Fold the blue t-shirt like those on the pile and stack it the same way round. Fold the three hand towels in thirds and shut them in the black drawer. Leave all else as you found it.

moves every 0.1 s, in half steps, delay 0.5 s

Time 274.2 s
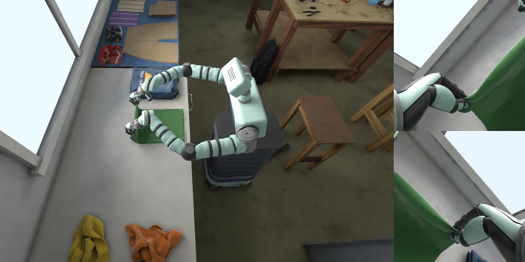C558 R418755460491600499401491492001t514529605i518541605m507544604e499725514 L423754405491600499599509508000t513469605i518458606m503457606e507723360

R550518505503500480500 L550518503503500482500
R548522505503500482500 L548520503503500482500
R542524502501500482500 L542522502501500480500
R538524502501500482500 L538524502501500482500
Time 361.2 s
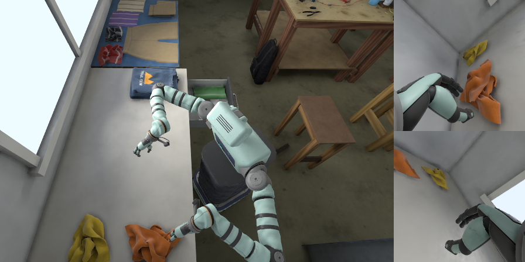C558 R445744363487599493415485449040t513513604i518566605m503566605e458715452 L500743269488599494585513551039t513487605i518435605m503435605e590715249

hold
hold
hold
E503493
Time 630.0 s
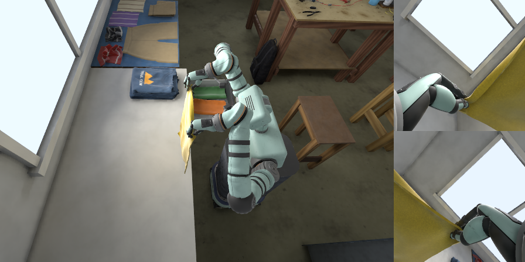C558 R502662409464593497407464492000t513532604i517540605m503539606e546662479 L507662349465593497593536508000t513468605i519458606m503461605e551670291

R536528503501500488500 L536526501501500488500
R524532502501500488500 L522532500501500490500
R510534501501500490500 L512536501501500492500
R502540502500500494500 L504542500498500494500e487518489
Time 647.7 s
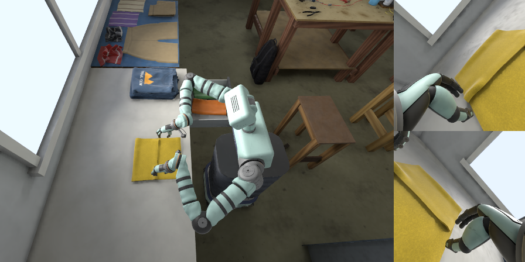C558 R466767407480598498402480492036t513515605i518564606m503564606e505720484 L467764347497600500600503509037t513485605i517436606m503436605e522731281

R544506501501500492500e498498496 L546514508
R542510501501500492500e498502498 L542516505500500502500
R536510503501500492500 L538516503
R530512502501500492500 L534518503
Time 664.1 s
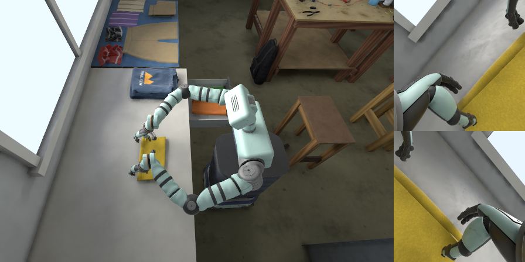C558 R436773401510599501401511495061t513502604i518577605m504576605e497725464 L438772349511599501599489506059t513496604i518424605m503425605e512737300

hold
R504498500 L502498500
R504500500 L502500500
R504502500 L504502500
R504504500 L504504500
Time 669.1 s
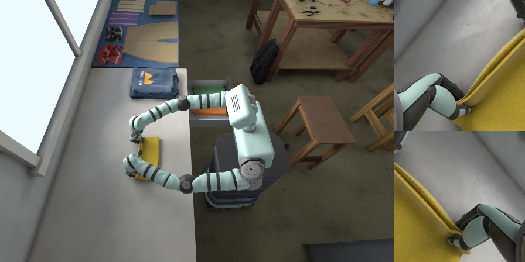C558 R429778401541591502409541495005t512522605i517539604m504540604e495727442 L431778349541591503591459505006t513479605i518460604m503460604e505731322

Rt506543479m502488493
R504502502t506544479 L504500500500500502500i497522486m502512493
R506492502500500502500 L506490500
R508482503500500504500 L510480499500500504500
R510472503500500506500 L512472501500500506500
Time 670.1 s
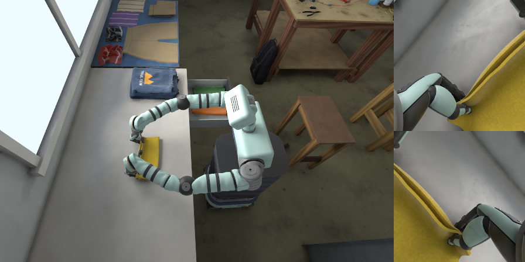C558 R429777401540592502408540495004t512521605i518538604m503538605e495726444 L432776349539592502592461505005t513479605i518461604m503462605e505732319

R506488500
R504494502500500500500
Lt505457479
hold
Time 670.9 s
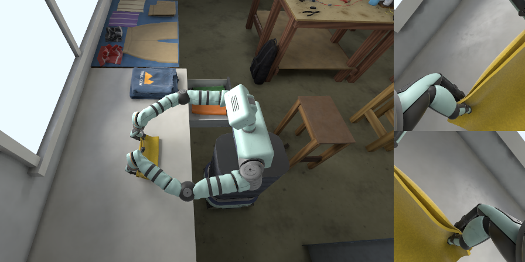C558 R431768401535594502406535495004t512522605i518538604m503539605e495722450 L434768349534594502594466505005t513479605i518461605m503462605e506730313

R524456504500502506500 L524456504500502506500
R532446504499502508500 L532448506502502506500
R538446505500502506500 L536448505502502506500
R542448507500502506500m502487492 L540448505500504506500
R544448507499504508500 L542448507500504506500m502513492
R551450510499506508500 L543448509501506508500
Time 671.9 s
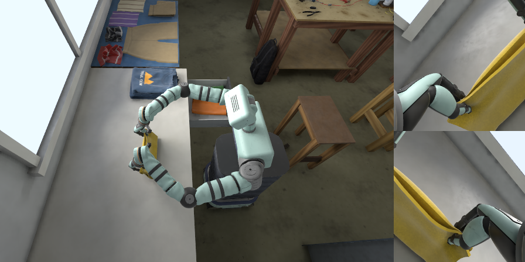C558 R440755402527596501404527497004t512522605i518538604m503539606e497714463 L442754350527596501596473503005t513478605i518461605m503461606e509725303

R567480515500512506500t506543479 L547478516500512506500
R567486515500512506500 L545484516500512506500
R567490513502512506500 L543488515502512506500
R565490511502512504500 L543490517502512506500
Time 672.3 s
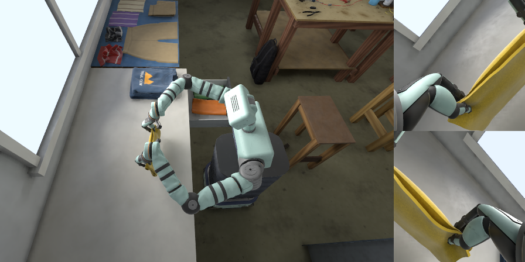C558 R452745405518598500402518502004t512522605i518539604m503539606e501707473 L452745353518598500598482497005t514478605i518460605m503461606e511722296

R561492511502510504500 L541492517502510506500
R557494512502510504500 L537494517502510504500i495525485
R553494512502510502500 L531496516502508504500
R532496506 L519498510500506502500
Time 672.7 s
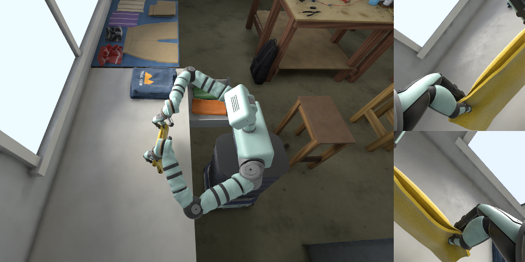C558 R465742408512599498401512510004t512522605i518539604m503540606e504702478 L460741356513599499599487490005t514477605i518460605m503461606e513721293

R512496501
hold
R502498500
L502496500
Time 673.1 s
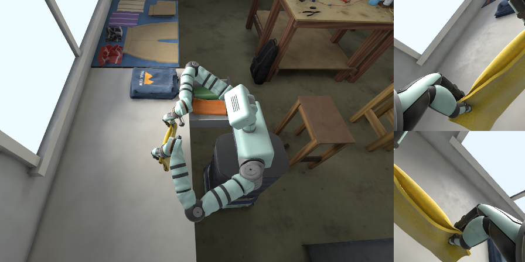C558 R479741411507600498402507519004t511523605i518539604m503540606e508694482 L469740360508600499598492481005t515477605i518459605m503461606e514720290

B500500498
B500502492
B499504484
B499506477
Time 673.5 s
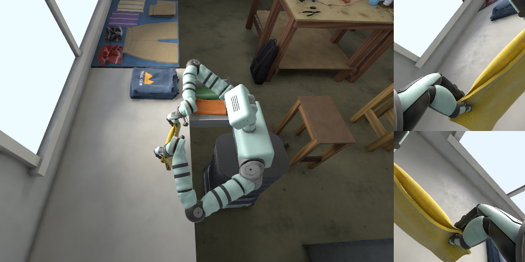C558 R481741411507600499402507520004t511523605i518539604m503540606e509693482 L470740360507600499598493479005t515477605i518459605m503461606e514720290

B499507469
B498509461
B498511454
B498513448
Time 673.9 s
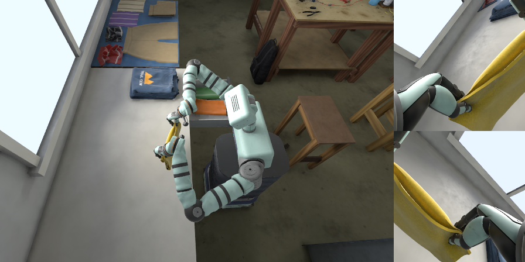C558 R482741412507600499403508521004t511523605i518539604m503540606e510693482 L470740362507600499597493478004t515477605i518459605m503461606e513720291

B498514443
B498515437
B498516431
B497517427
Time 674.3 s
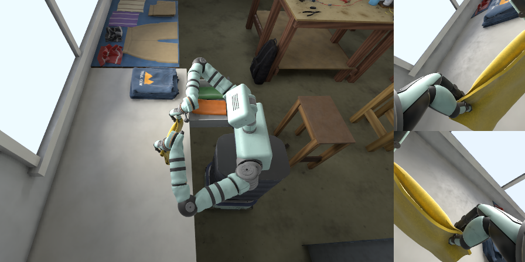C558 R485741420507600498405508530004t510523605i518539604m503540606e519693487 L469740371507600498595493469004t515477605i518459605m503461606e505720297

B497518425
Rt509542479 B497519422
B498519420
B498519418
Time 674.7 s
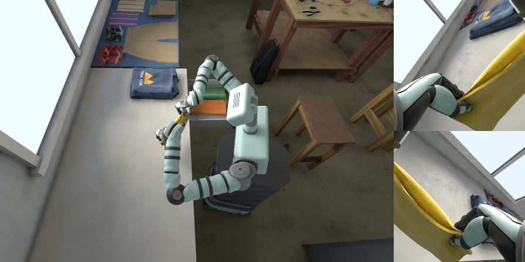C558 R493741434507600497412507546004t509523605i518539604m503541607e539693495 L469740389507600497588493453004t517477605i518459605m503462606e492720309

B497520418
B497520418
B497519419
B497519421
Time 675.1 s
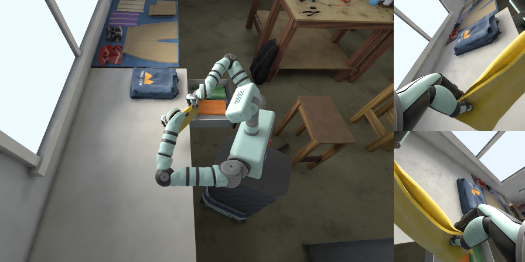C558 R510741452506600495427507568004t508523605i518538604m503541607e573693499 L474740415506600495573493432003t518477605i518460605m503462606e474720335

B498518424
B498517427
B497516431
B498515437
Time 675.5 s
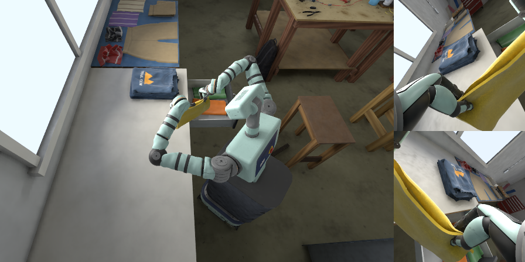C558 R530741465504600494446507584003t506523605i518538604m503541607e603693494 L486740438504600494554493416003t519477605i518460605m503463605e466720360

B498514442
B498513447
B498511454
B498509461
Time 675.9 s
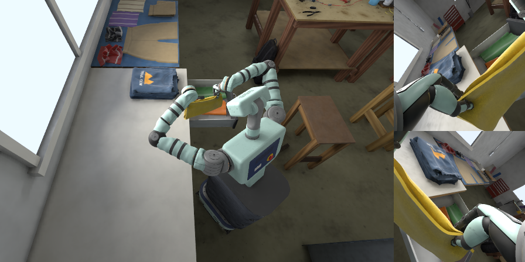C558 R548741472503600493464507593003t505524605i518537604m503541607e622693487 L499740454503600493535493407002t521476605i518460605m504464605e464720379

Lt497460480 B498508468
B499506476
B500504483
Rt513541480 B500502491
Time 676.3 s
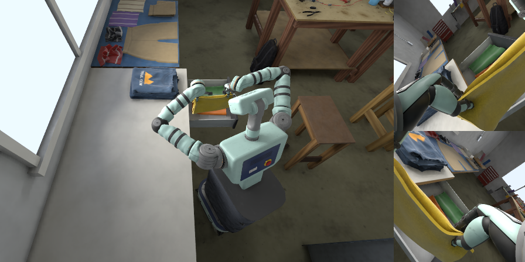C558 R565741474502600493482507598003t504524604i518537604m503541607e641693476 L514740465502600493518493402002t522476605i518460605m504464605e466720398

hold
hold
hold
hold
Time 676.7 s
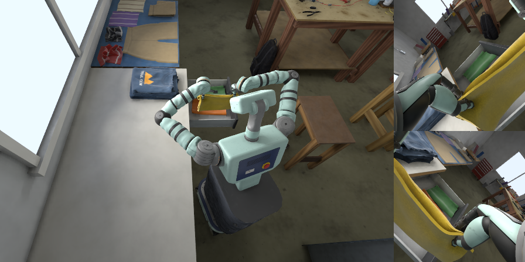C558 R575741474501600493492507599002t504524604i518537604m503541607e650693468 L523740470501600493508493401001t522476605i518460605m504464605e468720408

hold
hold
hold
hold
R497506508 L497506508
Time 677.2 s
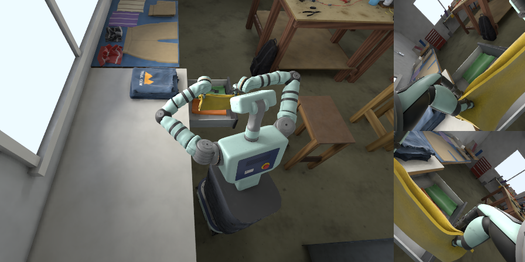C558 R576741474501600493493507600002t504524604i518537604m503541607e651693467 L524740471501600493506493400001t522476605i518459605m504464605e469720410

R494516517 L494516517499500502500
R492520521500502500500 L492520523
R492522523 L491520524501502504500
R492522523 L489522524
R492524523 L492522523501502503500
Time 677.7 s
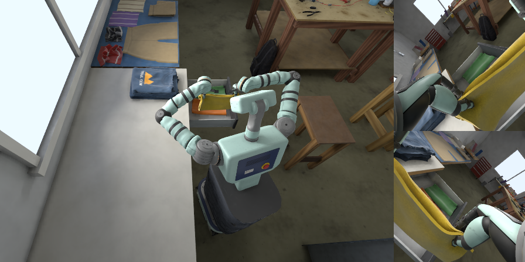C558 R576741474501600493493507600002t504524604i518537604m503542607e651693467 L524740472501600493506493400001t522476605i518459605m504464605e469720410

R492526523502502501500 L492524523501502503500
R492528523 L492528523501500504500
R492528521 L492528521501500504500
R494528521i496480487 L492528521
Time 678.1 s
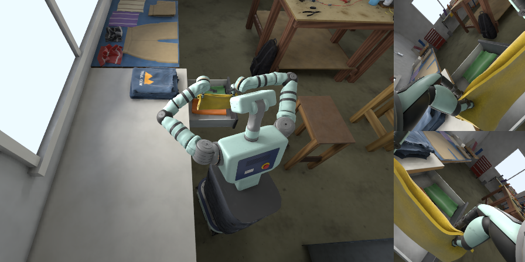C558 R574747480501600492494508600002t504524604i518537604m503542607e649698469 L522746478498600492506492400001t522476605i518459605m504464605e470725412

R496530522500502500500 L494532521501502503500
R497534520 L494534521501502504500
R498536518 L495534519501500504500
R498538518 L498536518501500504500
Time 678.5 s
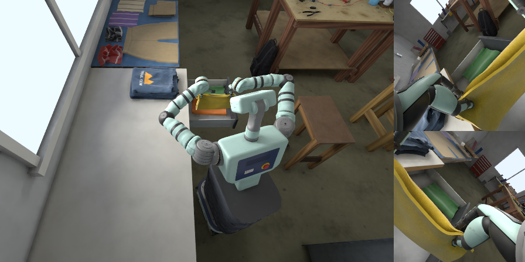C558 R572753485501600493495507600002t503524604i518537604m503542607e648702470 L520752483496600492505492400001t522475605i518459605m504464605e472729413

R498540516502502501500 L500538517
R498542516 L500538517501502503500
R498542516 L499538515501502504500
R498540516 L499538515
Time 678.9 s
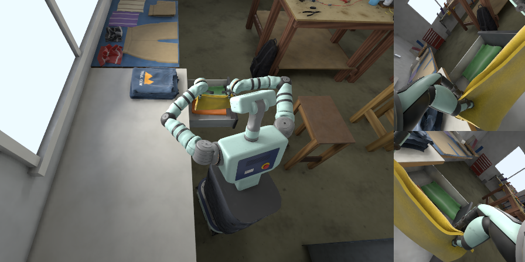C558 R571760490501600492496508600002t503524604i518537604m503542607e646708472 L519760488494599492504492400001t522475605i518459605m504464605e474734414

R501540515499502502500 L498538516501502503500
R501542515 L499538515501502503500
R500542513502500501500 L500540513502500505500
R500542513 L500542513
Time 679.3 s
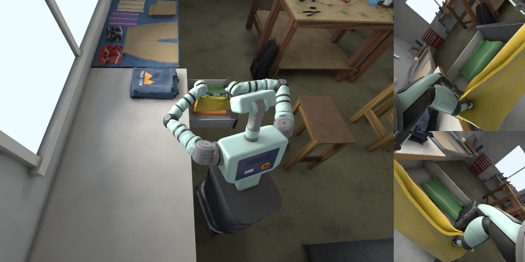C558 R570770494501600493497507600002t503524604i518537604m503542607e645714473 L519769492491599492504492400001t522475605i518459605m504464605e477739415

R502540513504500499500 L499540515503500503500
R502536513506502500500 L499536515505502504500
R501532522506500500500 L498530523508502503500
R500526530508500501500 L500524530509500503500
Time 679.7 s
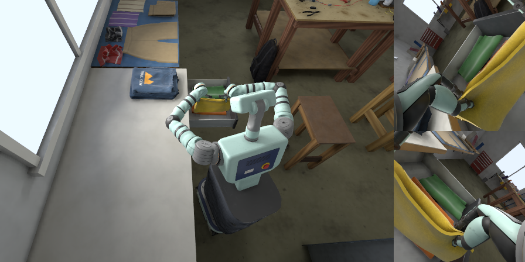C558 R569780498500600492498508600002t503524604i518537604m503542607e644721473 L518778496489599492503492400001t522475605i518459605m504464605e480743416

R501524532510500502500 L499522532509500503500
R504524531511500500500 L499522532512502502500
R503526527513500500500 L499524527512502502500
R503526522513500500500 L498526523512502502500
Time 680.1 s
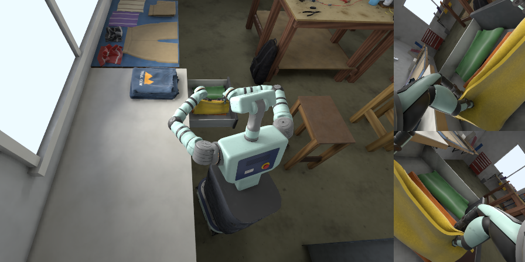C558 R569789501500600495498505600002t503524604i518537604m503542607e643727473 L518788500486599494502495400001t523475605i518459605m504464605e484747417

R503526520513500500500 L499528521512502502500
R504528518513500500500 L500528517512502502500
R503530516511500500500 L499526515512502502500
R501528515510500502500 L500524513512502502500
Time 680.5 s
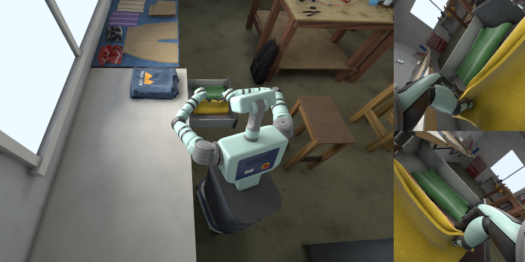C558 R569796509500600503498497600002t503524604i518537604m503542607e642733472 L518794509484599502502502400001t523474605i518458605m504464605e489750419

R502526513510500502500 L498524510511502500500
R503524510509500499500 L498522506509500499500
R502514505 L499512502506500500500
hold
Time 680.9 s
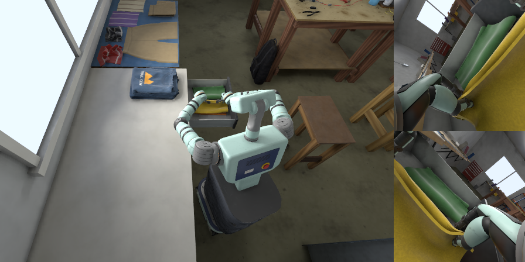C558 R570802513500599510498490599002t503525604i518537604m503542607e641736472 L518800513483598509500509400001t523474605i518458606m504464605e492753419

R503498499502498501500
hold
hold
R503498499500500500500t513539482i496480487 L498496499t496463482i495526485m501510493
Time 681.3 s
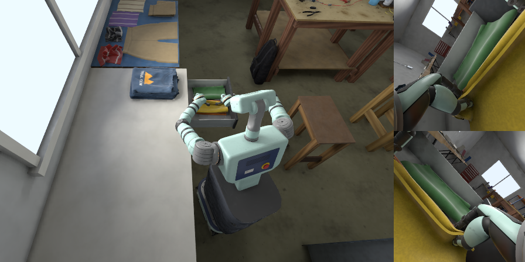C558 R569807517500599516498484599002t503525604i518537604m503543608e639741471 L518806515483597516499516401000t523474605i518458606m504464605e494756418

R502496501498500499500t511528490i498491495m501494495 L497496501497498501500t494474489i498515492m500499497
R501494503t509503499i501517503m500514499 L497496501t491499499i500489501m499477503
R501492503498500499500t509482501i502532502m500527498 L497494501t490519500i500475500m500467501
R499492502497500501500t509477501i500531500 L497494501498500499500t490524500i500476499m501474499
R499492502497500501500t505479500i497523497m500517498 L500494500t493523498i500478497m501485497
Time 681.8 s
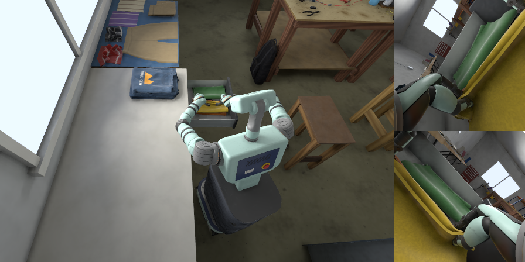C558 R569808517500599517498483599002t503525604i518537604m503543608e639742471 L518806516483597516499516401000t523474605i518457606m504464605e494756418

Rt501491499i498508498 L503494499498500499500t498509499i500490499m500493499
Rt500498499m500503499 Lt500502500i500497500
Rt499501500i500498501 Lt501498500
Lt501498500
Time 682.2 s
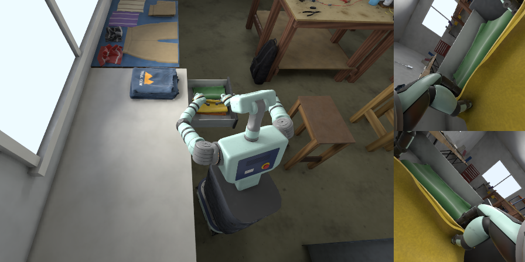C558 R569807518500599515498485599030t511518605i520560607m503562607e639741471 L518806517483597515500515401030t515481605i518440607m503438607e496755420

Li500501500
hold
hold
R501494498
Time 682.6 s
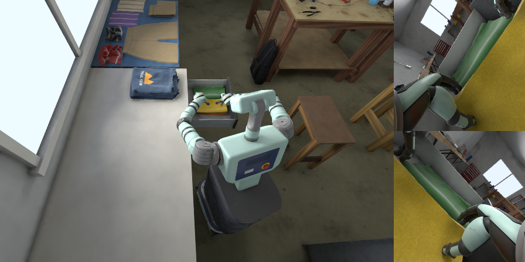C558 R569807518499599514498486599055t513505604i518573605m503573605e639741471 L518806517483598513500513401055t512494604i518427605m503427605e496754420

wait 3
R499484502498500499500 L500484500499500502500
R499472504496500499500 L501472504497498501500
R501466504494502498500 L502464505496498501500
R501464504 L501462503494500500500
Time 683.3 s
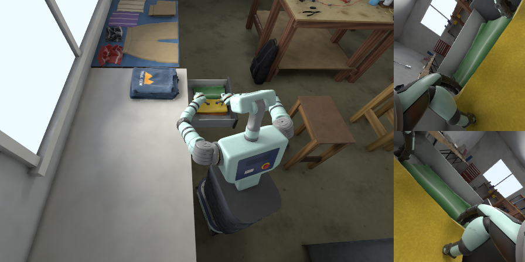C558 R569806518499599514498486599054t513506605i518572606m503573605e639740471 L518806517483598513500514401054t513494604i518427605m503427605e496754420

R500460500496500501500 L500460500
R501456498496500501500e501474504 L499456497496500499500
R502456494496500499500e501472504 L498456493496498499500
R501454492496500499500 L499454491497498497500
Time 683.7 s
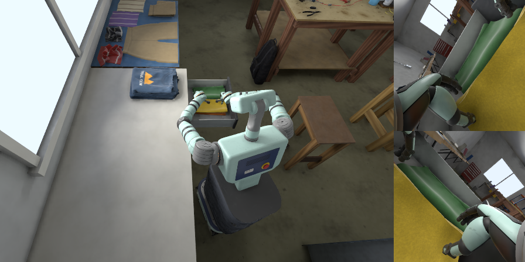C558 R569803519500599512498488599054t513506605i518572606m503573605e639739471 L518802518482598512501512401054t513494604i518427605m503427605e497753421

R502456490496500501500 L499454491497500497500
R500456489 L502456490497500497500
R500460487498500499500 L500458487497500497500
R499460485496500499500 L499458485496500499500
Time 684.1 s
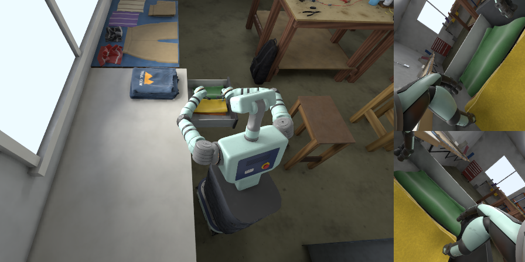C558 R569794519500600508498492600054t513506605i518572606m503573605e640732472 L518793518483598508501508400054t513494604i518427605m503427605e496748423

R500462483 L500460483496500499500
R501466481497500501500 L501462481497498497500e485484499
R502466482497500501500 L501468481e485486499
R502470484 L500474483499500497500e490490498
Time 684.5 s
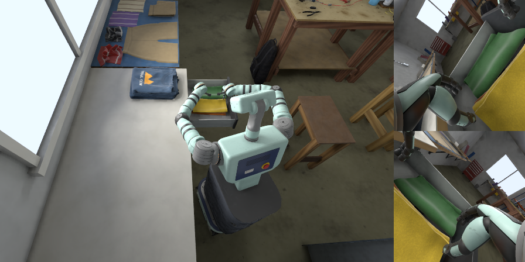C558 R570786517500600506498494600054t513506605i518572606m503573605e642729473 L518785517485599506501506400054t513494604i518427605m503427605e494746423

R500480489498500499500 L500482487
hold
hold
hold
